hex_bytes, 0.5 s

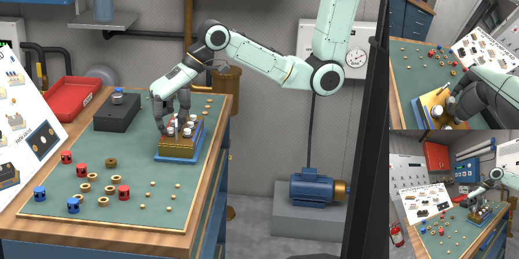R -60 634 1355, -2 100 -1, -93 -2 -37, 8, tips 20 37 149, 21 74 151, 8 54 76, -13 52 68. Base. Camera 720, 0 43 90, 100 -1 0

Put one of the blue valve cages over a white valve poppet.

80080378A8007FF839D967FD7B68007F48587F38017F18478007F485F800800800
